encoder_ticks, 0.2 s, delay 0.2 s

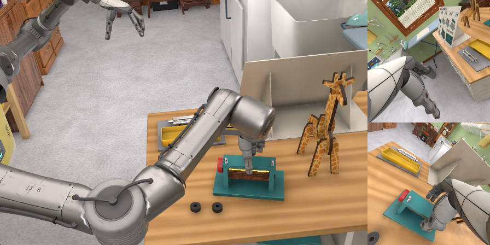R joints 71 43 -51 77 93 -69 -26, 763 -136 96, 0 0 -100, 36 93 0, 63, tips 12 11 134, 26 90 135, 7 91 135, -11 44 72. L joints 15 82 22 130 82 -96 40, 490 464 266, 0 0 -100, -100 0 0, 104, tips 9 10 133, 25 -112 135, 6 -113 135, -11 -113 131. Torso joints 643. Camera 510 -903 758, 10 83 -55, 98 -17 -8
2853,2537,1472,2924,3108,1265,1750,63,12,11,134,26,90,135,7,91,135,-11,44,72,2218,2977,2302,3523,2980,959,2502,104,9,10,133,25,-112,135,6,-113,135,-11,-113,131,643

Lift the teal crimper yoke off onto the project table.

2849,2539,1471,2928,3106,1267,1751,56,13,15,134,26,87,135,7,87,135,-10,44,71,2218,2977,2302,3523,2980,959,2502,104,9,10,133,25,-112,135,6,-113,135,-11,-113,131,643
